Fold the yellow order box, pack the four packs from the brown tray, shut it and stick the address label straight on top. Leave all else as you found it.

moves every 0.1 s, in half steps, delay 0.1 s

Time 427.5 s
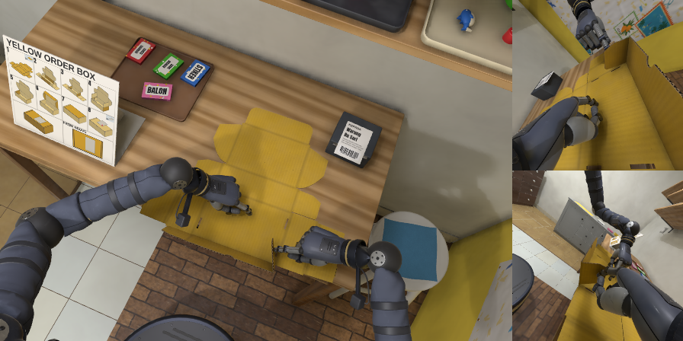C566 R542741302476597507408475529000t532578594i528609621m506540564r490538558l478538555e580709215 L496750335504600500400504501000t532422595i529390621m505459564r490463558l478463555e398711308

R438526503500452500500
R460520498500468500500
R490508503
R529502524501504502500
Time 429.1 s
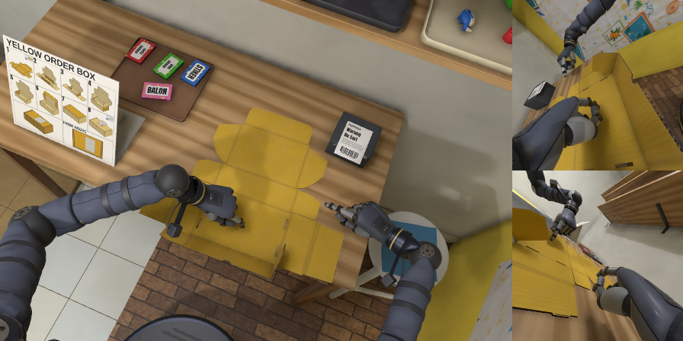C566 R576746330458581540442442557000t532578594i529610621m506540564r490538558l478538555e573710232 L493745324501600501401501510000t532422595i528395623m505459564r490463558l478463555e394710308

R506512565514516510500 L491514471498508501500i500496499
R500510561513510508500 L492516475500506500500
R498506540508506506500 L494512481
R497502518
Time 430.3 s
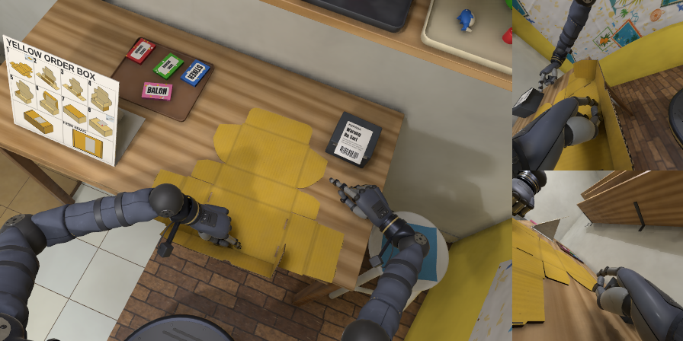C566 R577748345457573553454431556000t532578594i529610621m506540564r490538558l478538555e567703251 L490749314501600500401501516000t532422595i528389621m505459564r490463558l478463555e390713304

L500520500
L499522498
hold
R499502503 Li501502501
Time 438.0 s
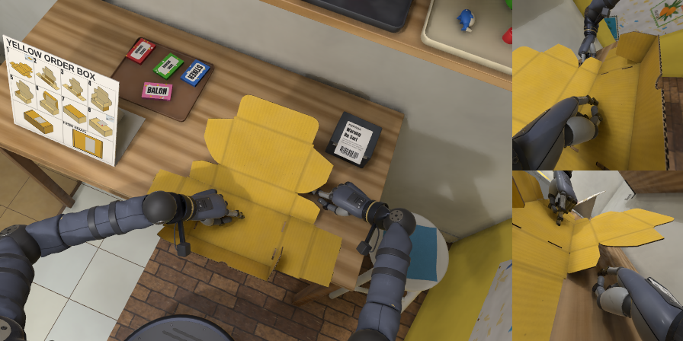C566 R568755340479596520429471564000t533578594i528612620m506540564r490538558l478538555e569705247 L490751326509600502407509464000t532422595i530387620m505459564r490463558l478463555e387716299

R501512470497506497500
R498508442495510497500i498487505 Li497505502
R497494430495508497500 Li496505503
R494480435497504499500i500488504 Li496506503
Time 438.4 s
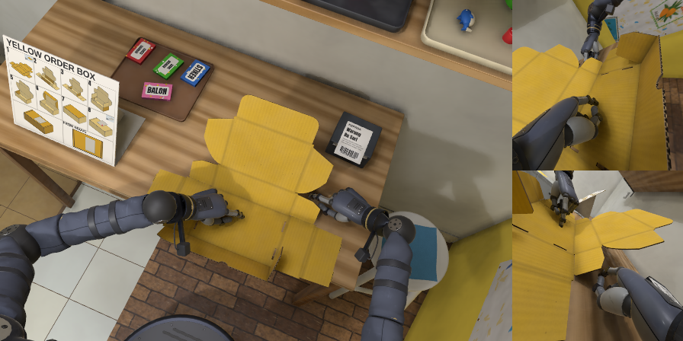C566 R568755334480596520432472567000t533578594i525610621m506540564r490538558l478538555e572709237 L491751326509600502407510464000t532422595i530388620m505459564r490463558l478463555e387716299

R484474442500504500500i501490502
R473472448501504502500i502495501 Li497505502
R460472452501504502500i502499500e521494433
R450474461501506502500i502501500 Li496505502
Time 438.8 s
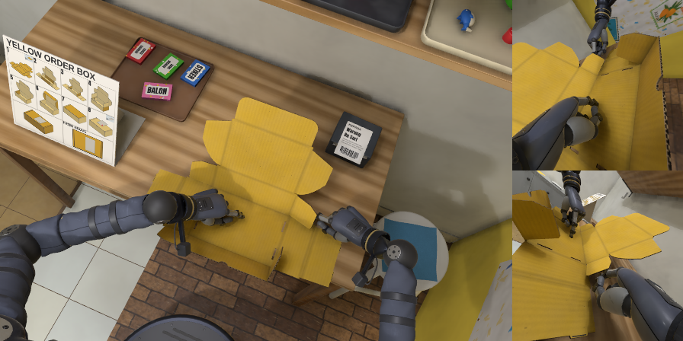C566 R564749320482596521434472570000t533578594i526596625m506540564r490538558l478538555e578711219 L491751326510600502407510464000t532422595i529390621m505459564r490463558l478463555e387716299

R441478479501508502500i502504499
R435484500501510502500i502505499
R435494519501510502500i502506498
R437506534498510501500i502507498 Li496505501
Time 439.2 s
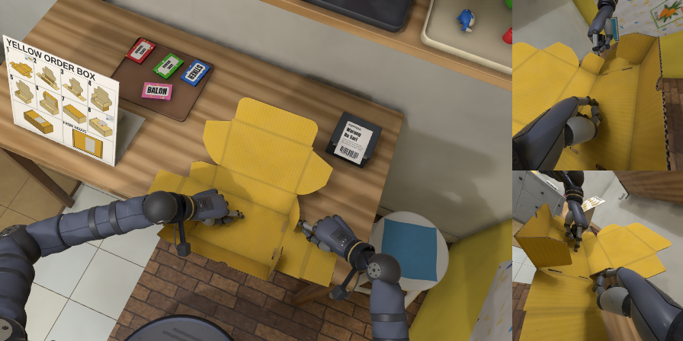C566 R551743315483596523439471574000t533578594i528598625m506540564r490538558l478538555e579711210 L491751326510600502407510464000t532422595i529389621m505459564r490463558l478463555e387716299

R447520546497510499500i501507498
R461528548498510501500i501508498
R478520530i501507498 Li496506502
R495506504i501507497
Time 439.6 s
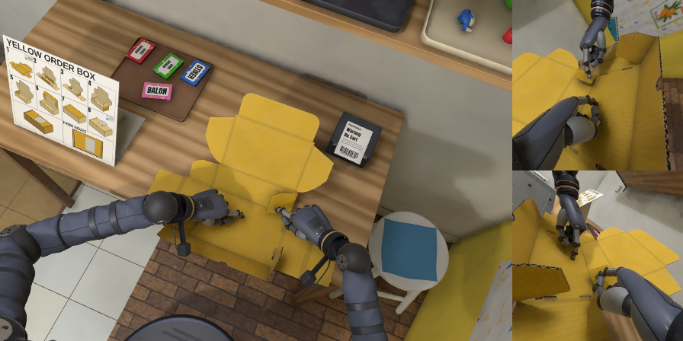C566 R540747323484596523445472579000t533578594i529605623m506540564r490538558l478538555e574715217 L491751326509600502407510465000t532422595i529389620m505459564r490463558l478463555e387716299

R509492462502500499500i500506497 Li496507503
R520486422504500501500i500505498
R536492407508500506500 Li496507503
R548500407511502509500i499498501
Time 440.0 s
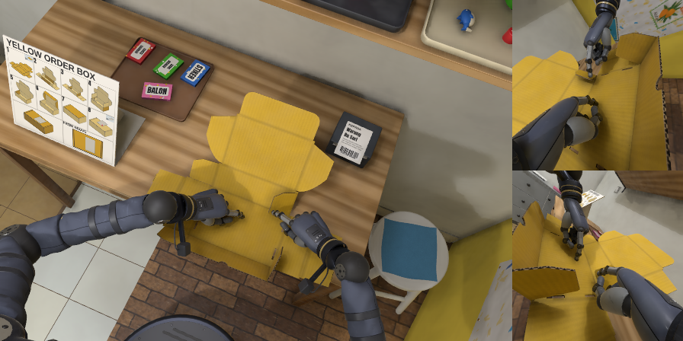C566 R540745315484596525446471579000t533578594i530613620m506540564r490538558l478538555e577714209 L491751326510600502407510465000t532422595i529389621m505459564r490463558l478463555e387716299

R546506406514510510500i499496502 Li496508503
R534510403516518510500
R521514407515522508500i500498501e502440382
R511518417513524508500e488448397
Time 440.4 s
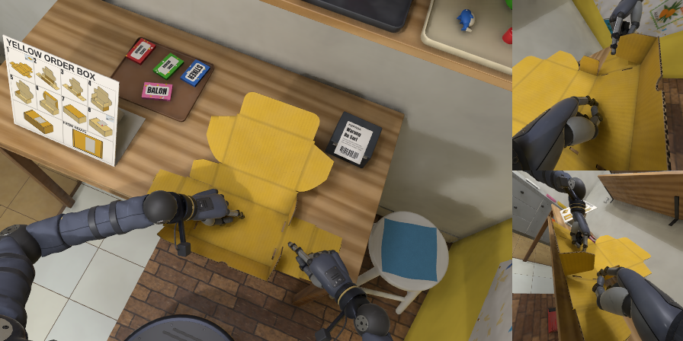C566 R549745294480591536454459579000t533578594i529611621m506540564r490538558l478538555e581704181 L491751326510600502407510465000t532422595i529390621m505459564r490463558l478463555e387716299

R504530425513526508500
R500550429515526508500 Li497508503
R499572444514522506500
R495590472511516503500
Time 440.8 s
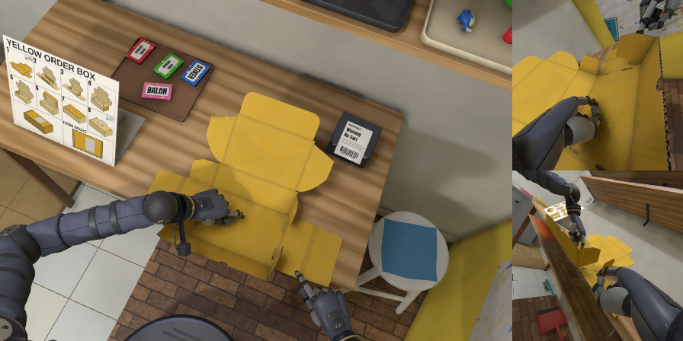C566 R550751277483585550472447580000t533578594i529610622m506540564r490538558l478538555e569702159 L491751326510600502407510465000t532422595i529390621m505459564r490463558l478463555e387716299

R492586507507508502500
R492564534505504503500
R497538537 Li496509503
R500516519
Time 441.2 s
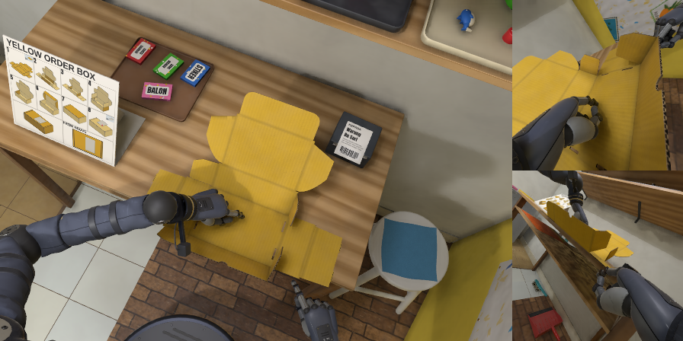C566 R548768276485580558480441578000t533578594i529610622m506540564r490538558l478538555e545720158 L491751326510600502407510465000t532422595i529389621m505459564r490463558l478463555e387716299

Li496509503
hold
hold
hold
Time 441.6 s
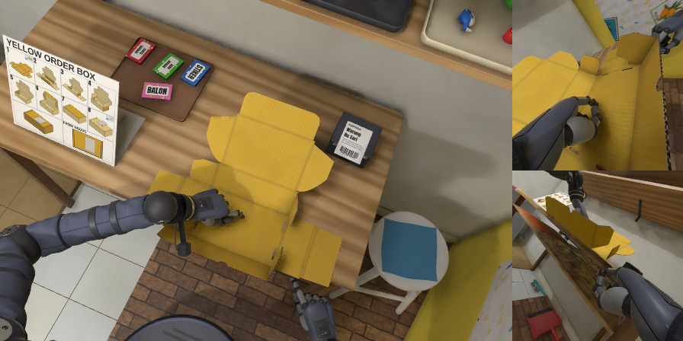C566 R548770278485580558480441578000t533578594i529610622m506540564r490538558l478538555e545722160 L491751326510600502407510465000t532422595i529390621m505459564r490463558l478463555e387716299

hold
R501504504
hold
R501502504
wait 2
R505490517e528492508
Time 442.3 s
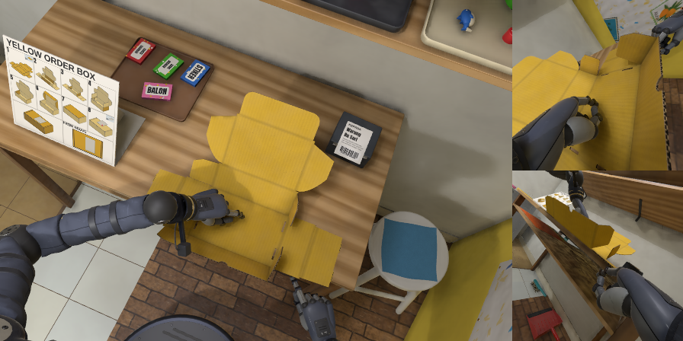C566 R548770279485581558480441578000t533578594i529610622m506540564r490538558l478538555e545722160 L491751326510600502407510465000t532422595i529390621m505459564r490463558l478463555e387716299

R510476531497498499500e550488518
R514464525497494499500e552480513
R514456512498490501500e548474506
R512450513501484502500i500501499e550474512
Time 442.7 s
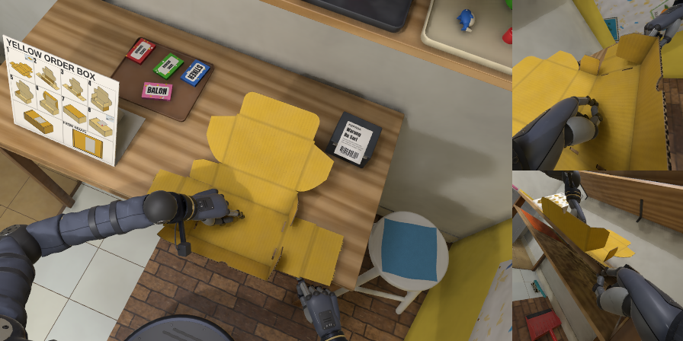C566 R550764283484581556477442578000t533578594i529609622m506540564r490538558l478538555e553719163 L491751326510600502407510465000t532422595i529390621m505459564r490463558l478463555e387716299

R507446521501478502500i499502499e552478524
R501450529500474500500e549484535 Li497510504
R495456531500470500500
R487462533498470501500i499503499 Li498511504
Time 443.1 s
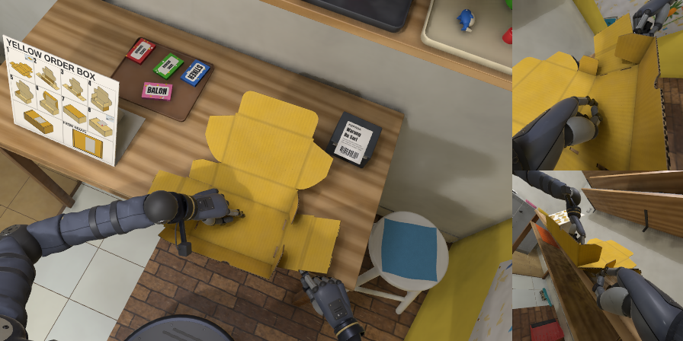C566 R551753287474581553463441572000t533578594i529609622m506540564r490538558l478538555e564714168 L491751327509600502407510464000t532422595i528389621m505459564r490463558l478463555e387716299

R482468537496474499500i500503498 Li498510503
R474474538496476499500
R468480537497476497500i501504498
R462486539497478497500i501503499 Li498512504
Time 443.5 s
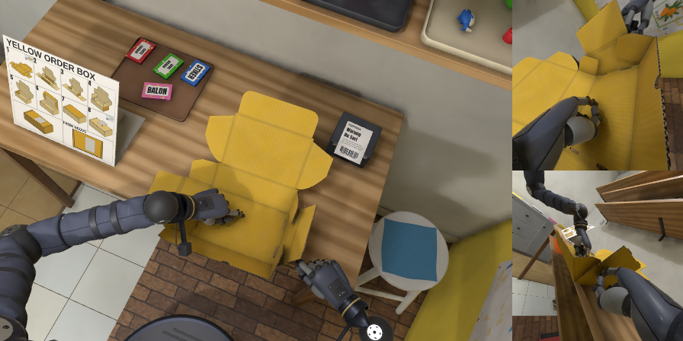C566 R546746294465583544449444565000t533578594i528607622m506540564r490538558l478538555e572713179 L491751327509600503407510464000t532422595i528389621m505459564r490463558l478463555e387716299

R463492537495482497500
R478498522i501504499 Li499512504
R495502504
R514504466503508501500i501506498
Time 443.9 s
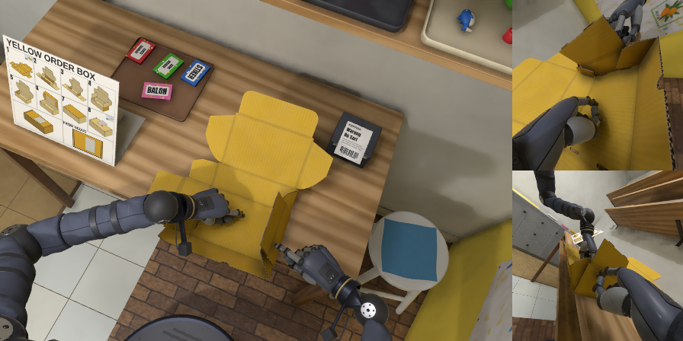C566 R540744299462584539441446560000t533578594i528607622m506540564r490538558l478538555e574715190 L491751327509600503407510464000t532422595i529389621m505459564r490463558l478463555e387716299

R531504433503516503500i502507498 Li498512503
R528496422497510499500i502505498e508454413
R511482436493498492500e528438443 Li498513503
R490460482484482482500e549444510 Li498513504
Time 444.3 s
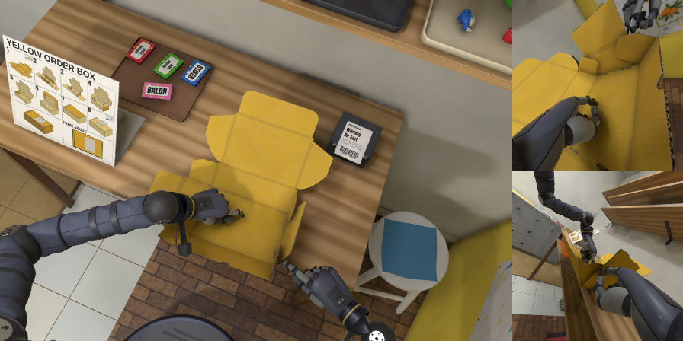C566 R545743286465584541445446564000t533578594i529614620m506540564r490538558l478538555e574709176 L491751327509600503407510464000t532422595i528389621m505459564r490463558l478463555e387716299

R474444525476472476500i500499500e549474575 Li498513504
R461440548471482476500i499496502e538490601 Li498514504
R448444554472500477500i499496502e524500610
R438450557474518479500r500499500e506514613 Li500515505
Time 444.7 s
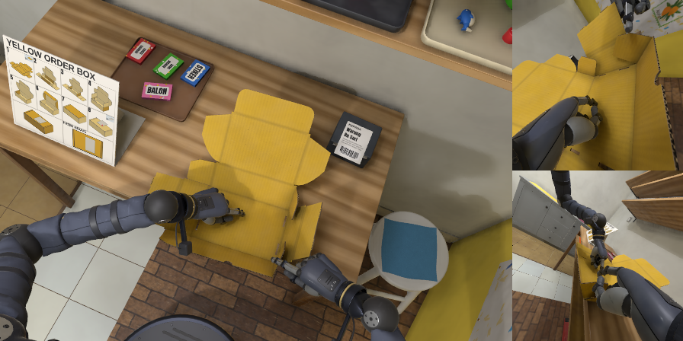C566 R538732290476595521429469563000t533578594i529612620m506540564r490538558l478538555e584702187 L491751327509600503407510463000t532422595i527388620m505459564r490463558l478463555e387716299

R433458559477530480500e486526622
R433464559478538482500i500499500r500500501
R438470555481544485500 Li501519506
R445478538484548488500 Li502517505
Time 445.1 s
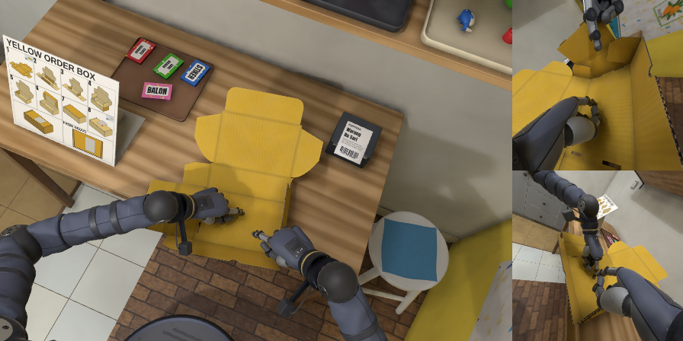C566 R524724301494600506443491582000t533578594i529610621m505540564r491537558l478538555e582707213 L491751327510599503408510463000t532422595i526388621m505459564r490463558l478463555e387716299

R454484519486552494500r499501502 Li502518505
R462490506487552498500e466508563
R467498496487552498500 Li503518505
R470502491489554497500
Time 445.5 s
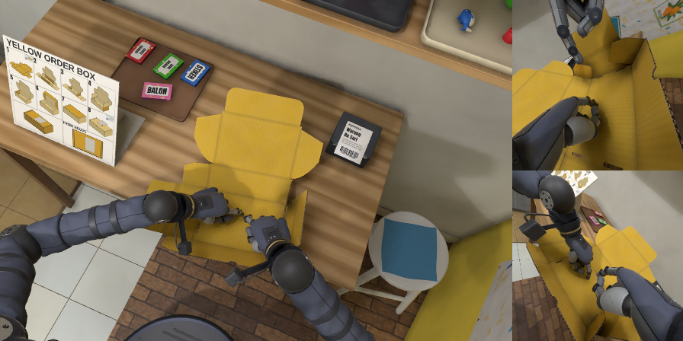C566 R515721304499600497479503598000t533578594i529610621m506540564r490538559l478538555e574710232 L491751327510599503408510463000t532422595i527391622m505459564r490463558l478463555e387716299

R470502491489554499500r500500499 Li502515504
R470502491489554499500e454506554 Li502515504
R472504492489550499500e471484555
R484504497493530498500e489482537
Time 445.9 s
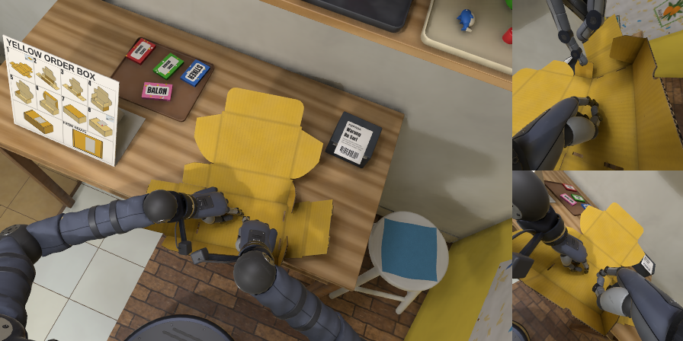C566 R508721301497599490520511597000t533578594i529610621m506540564r490538559l478538555e564712243 L491751328510599503408510463000t532422595i528391622m505459564r490463558l478463555e387716299

R496502499
Li502514503
hold
hold
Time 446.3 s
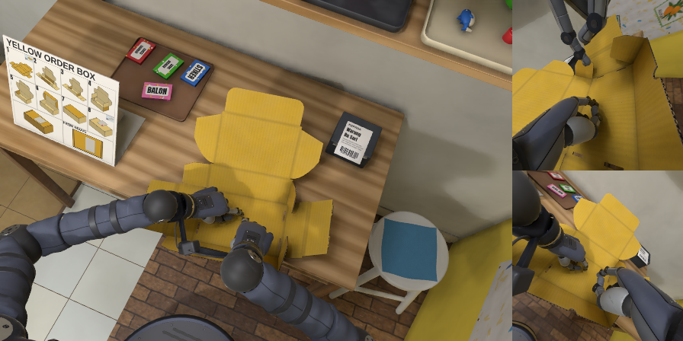C566 R507721300497599488528512595000t533578594i529610621m506540564r490538559l478538555e562710248 L491751328510599503408510463000t532422595i529391622m505459564r490463558l478463555e387716299

Rt500494508i499500500m500499504r500500501
Rt497473524i496499502m500500523r500496511l501497505
Rt490436532i494496503m499526553r499507542l501497526
Rt487425522i494496503m499559555r497541561l497520549
Rt486440506m499558535r497566548l493559544
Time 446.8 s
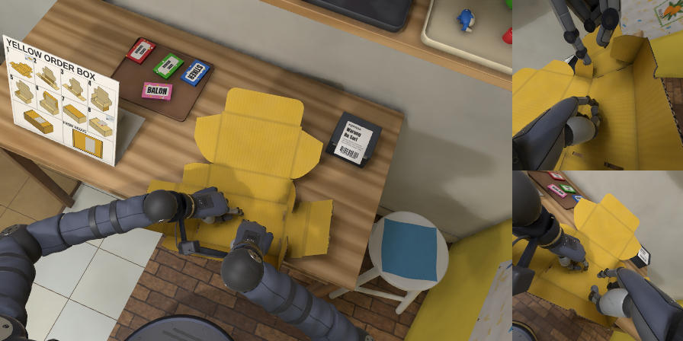C566 R507721301497599488528512595008t530552618i525609623m505540591r491533575l480534563e562710248 L491751328510599503408510463000t532422595i529391621m505459564r490463558l478463555e387716299

Rt490465495r498556521l493566521 Li501513504
Ri499500500m500519500r501528501l497542500
Rt498493498r500514498l500517494
Rl500507496
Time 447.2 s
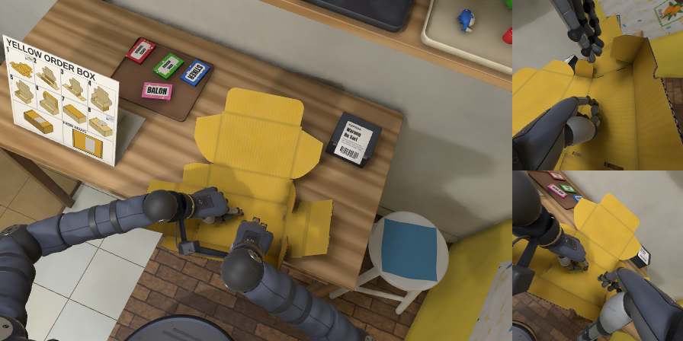C566 R507721300497599488528512595096t516490624i521605625m504600626r487598623l472597606e562710248 L491751328510599503408510463000t532422595i529391621m505459564r490463558l478463555e387716299

Rr500506499
R503502501t500509501i500495501m500495499r500496500l500496502
R506508498500494500500t500509502i500491502m500494500r500494500l500498501e514494491
R509514495499490503500t500511503i500493502r500492500l500497501e528488483 Li501513504
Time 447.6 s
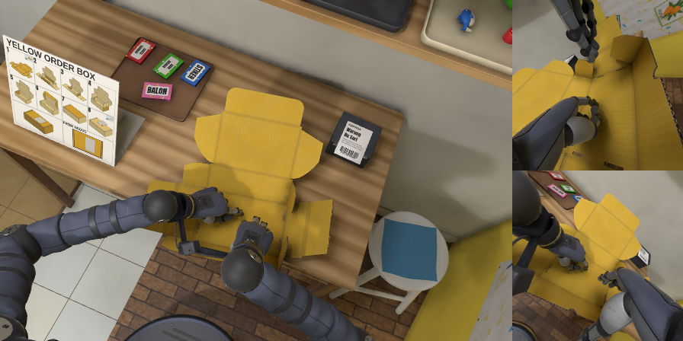C566 R507721300497599488528512595096t515490624i521604625m504605626r487605622l472600605e562710248 L491751328510599503408510463000t532422595i529391622m505459564r490463558l478463555e387716299

R511522494499488503500t500504500i500497500m500497500r500498500l500496502e535482478
R510536493498488501500t500509499i500491499m500489500r500491500l500490503e536484474
R506560494498492501500t500506499m500489500r500488500l499495502e523504466
R504578499t500508499i500491499m500488500l500496501e509520462 Li502512503
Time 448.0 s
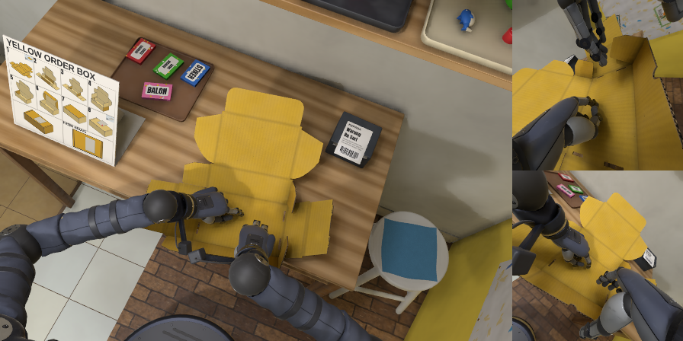C566 R508726299498599487520513597080t515501625i521594626m504597625r487597622l473592608e569707243 L491751328510599503408510463000t532422595i529391622m505459564r490463558l478463555e387716299

R500570500t500503500i500499500m500499500
R499550503t500513500i500494501m500497500r500496500l500497500
R501522510506500500500t500503500i500495500m500496500r500496500l500496500
R505500517510500499500t500509500i500489500m500488500r500489500l500489500
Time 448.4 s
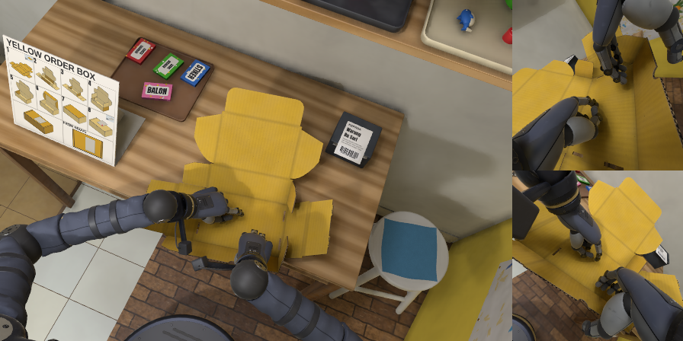C566 R508741299498599486519514597064t515509625i521587626m504589626r487586622l473587609e570711237 L491751328510599503408510463000t532422595i529391622m505459564r490463558l478463555e387716299

R505494517512500498500t500510500i500489500m500488500r500488500l500489500
R506496519512500498500t500503500i500495500m500495500r500495500l500496500
R507494521512500498500t500496500i500494500m500494500r500495500l500496500
R509496522i500494500m500494500r500495500l500496500 Li502512503
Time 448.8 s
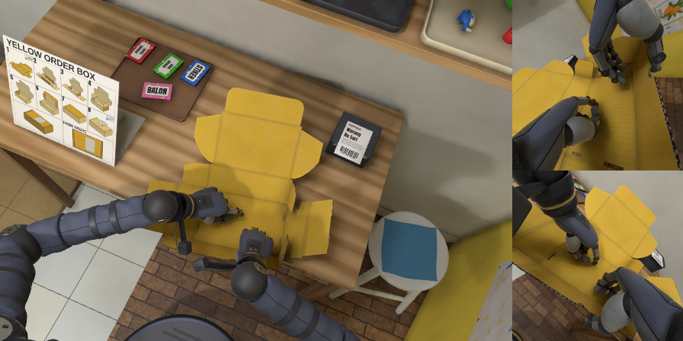C566 R509740302499600495518505598042t515519625i521575626m504577626r487575622l473576609e570711236 L491751328510599503408510463000t532422595i529390621m505459564r490463558l478463555e387716299

R508500525484500503500l500496500
R506502525466500506500i500494500m500494500r500494500l500496500 L496514493
R503500516475500506500i500494500m500494500r500494500l500496500 L491486497i502512504
R504500505490502503500i500494500m500494500r500494500l500495500 L487450498
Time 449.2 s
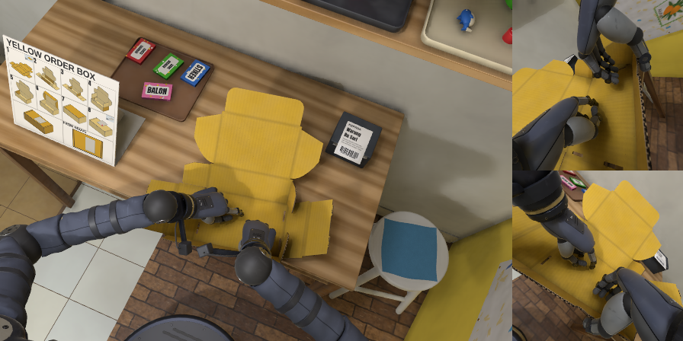C566 R511740307497599485518515597043t515511625i521569626m504570626r487569622l472572609e569709241 L491751327509600503408509463000t532422595i529390621m505459564r490463558l478463555e387716299

R518500503498508501500i500494500m499494500r500494500l500495500 L486418494501500502500
R529500505502512499500i500494500m499494500r500494500l500495500 L476406491503500497500i498493498
R534500508502514499500i500493500m500494500r500494500l500494500 L449424497503498495500i498491497
R532504507500514500500i500493500m500494500r500494500l500494500 L420446506503496491500i498491497
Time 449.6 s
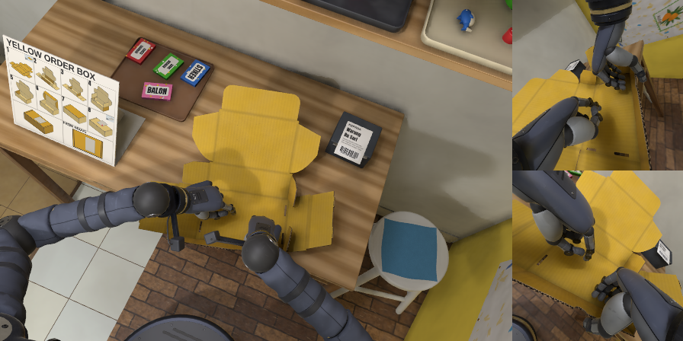C566 R514740308495598482523519595035t515512625i521561626m504562626r487561622l472566609e569709241 L487736326508600503408509463000t532422595i530400625m505459564r490463558l478463555e384711303

R520512504499510498500i500493500m500494500r500494500l500494500 L401462504503496491500i500495498
R507514502i500494499m500494499r500494500l500494500 L393476494503496491500i500497499
R502508499m500494499r500495500l500494500 L400498475503494491500
R502504499500500500500t500515499i500495498m500498499r500497499l500492500 L412520454505492490500
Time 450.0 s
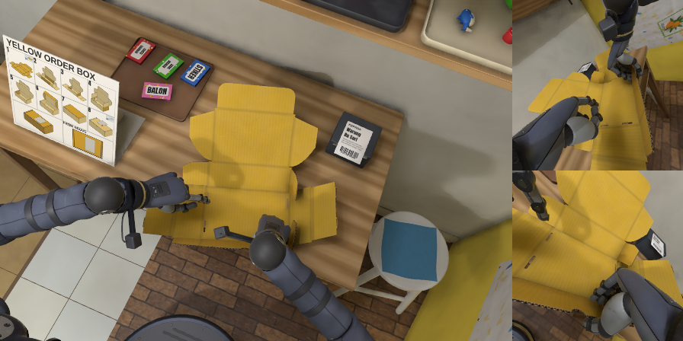C566 R519742309494598482530519593027t515512625i521553626m504555626r487554622l472558610e570709239 L466726327515599506410516460000t532422595i529391621m505459564r490463558l478463555e361700296

Rt501527496i499491496m500497498r501496498 L429538443505492490500
L454554441503496491500
Rr501495498 L499572458
Rt501514497i499491497m501492498r501495498l501497499 L533578479
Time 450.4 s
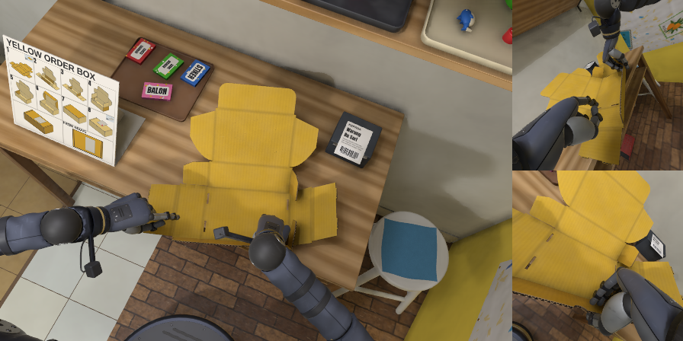C566 R519741310494598483530518594007t515527623i520545623m504552624r487554622l472551610e570709239 L451733316522597511413525457000t532422595i529390621m505459564r490463558l478463555e342685281

Rt501513497i499489496m501492498 L531548492500498500500
Rt501515496i500488495m501491497r500496498 L510514497
Rt501517495i500489494
Rt501520494i498490495m500492497 L500500500
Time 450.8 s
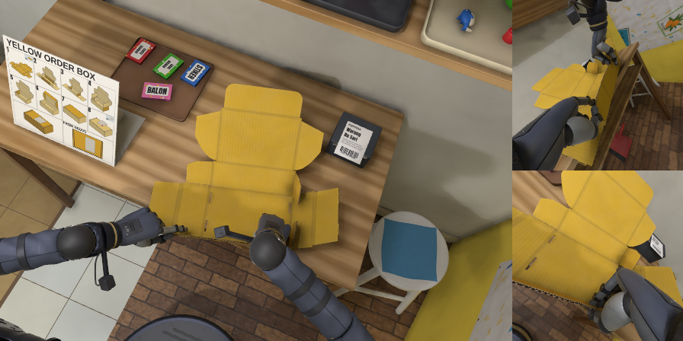C566 R519741310494598483530518594001t516529623i521542623m505548624r488550621l472549609e570709239 L456744313523597511414526456000t532422595i529390621m505459564r490463558l478463555e346697277

Rt501521493r500499500 L497496499
Rt502522493i498489494m501491497 L484474484
Rt503524492m502491495 L479460467
L506482454
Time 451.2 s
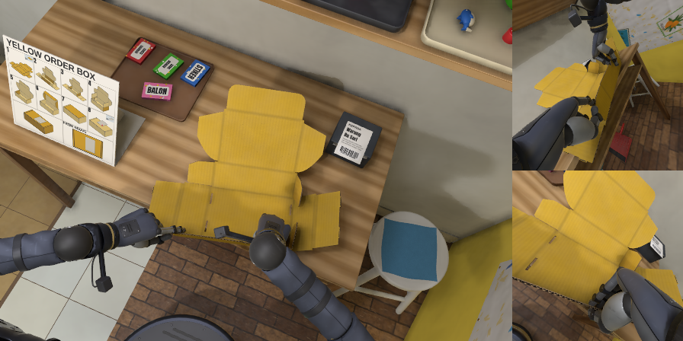C566 R519741310494598483530518594000t515530623i521542622m504547625r488550621l473548609e570709239 L454741311523597511414526456000t532422595i529390621m505459564r490463558l478463555e344694277

Rt502525491i498487493m499491495r500498499 L537512459
Rt503526490 L552532486
Rt503527490 L552536511
Rt505529489i498487493m502490494r501498500l501499500 L536524522i502499500
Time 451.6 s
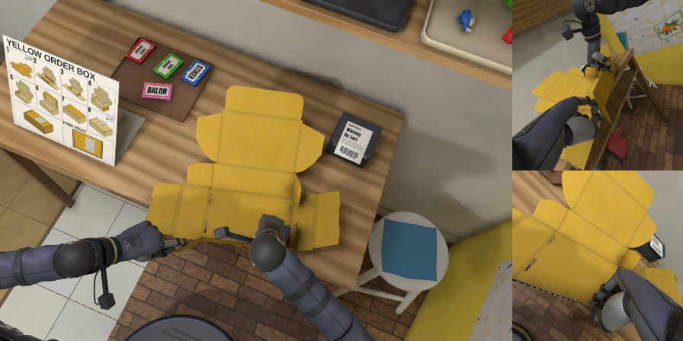C566 R519741310494598483530518594000t514530623i520541622m503547625r487549621l472548609e570709239 L459742304523597511414526456000t532422595i528391621m505459564r490463558l478463555e348703274

L517508526500502500500
Rt505531487i498486492m503489493 L507502529i503498499
L505502530
Rt505533486i498485491m502488493r500498499l500499499 L505502530i499500500
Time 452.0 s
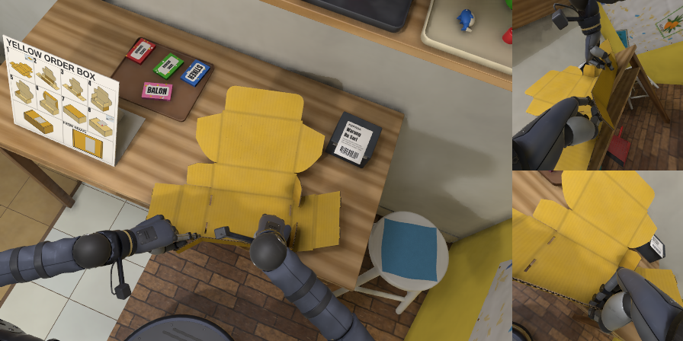C566 R519741310494598483530518594000t514530623i520541622m503547625r488549621l473548609e571709239 L464745310523597511414526456000t532422595i529390621m505459564r490463558l478463555e354708277

R499508498498502501500 L501500529i499500500
R498512501500504500500 L479500519500502500500
R497516505504506499500 L459502509500504500500
R498520507504506499500t506534485m501489493r500499500 L449502506502504499500
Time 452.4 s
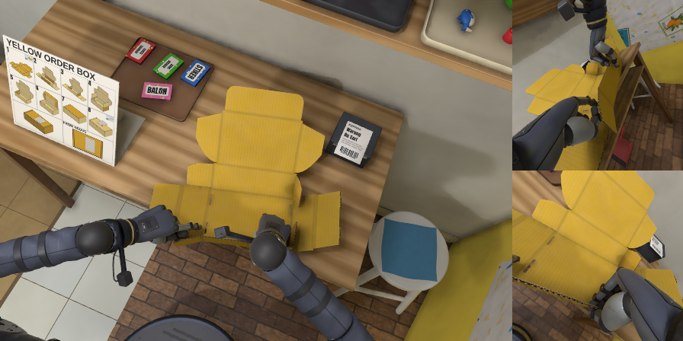C566 R519741310494598484530517594000t514530623i520541622m504546625r488549621l473548609e570709239 L463745315523597511413526457000t532422595i529390621m505459564r490463558l478463555e353705280

R496522508504506499500 L455502504502504499500
Rt506535484i498487492m501492495r501497499l500499500 L476502503
R497522503 L493502504
R497522503500502500500 L499502504498500501500
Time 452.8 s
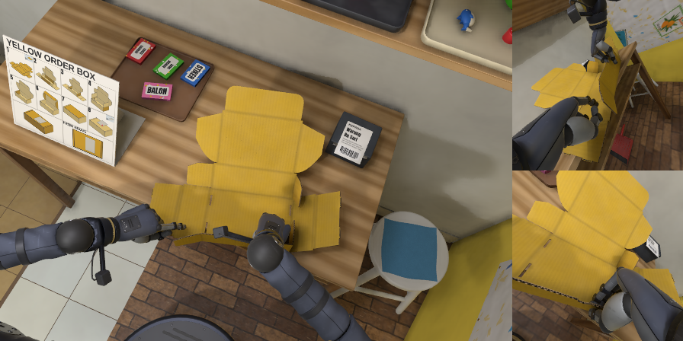C566 R519741311495599487533514593000t513529623i520540621m504544624r488548621l473549609e570709239 L454745315524596512412527460000t532422595i529390621m505459564r490463558l478463555e345694279

hold
hold
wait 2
L502504506
L502504508
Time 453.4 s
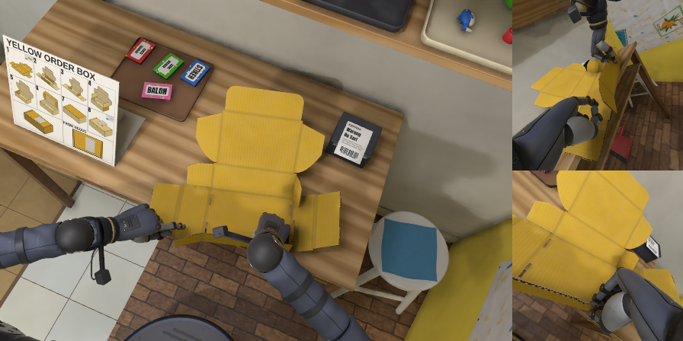C566 R519741311495599487533514593000t513529623i520539621m503544624r488548621l473549609e570709240 L454745315524597511412526459000t532422595i529390621m505459564r490463558l478463555e345694279

L500504506
hold
hold
hold
L500468506
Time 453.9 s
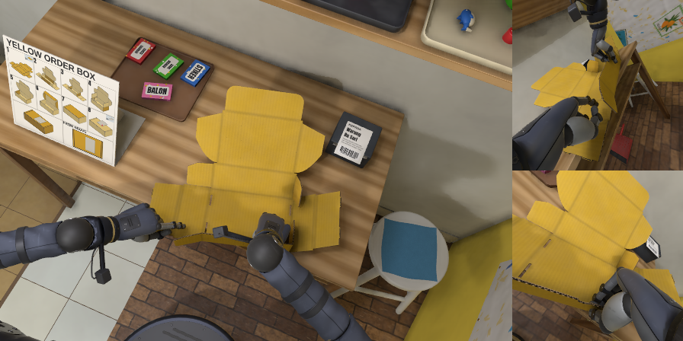C566 R519741312495599487533514593000t513529623i520539621m503544624r488548621l473549609e570709240 L454746316524597511412526459000t532422595i529390621m505459564r490463558l478463555e345694279

L502436506
L506428500498502501500
L512438490499504503500
L529460472498506507500
